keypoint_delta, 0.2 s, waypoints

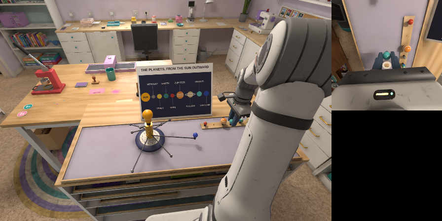R 306 524 501, 1 100 0, -17 0 99, 22. Base. Camera 658, 0 67 74, 100 0 0

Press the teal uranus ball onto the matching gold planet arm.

R461499483497500505499500493
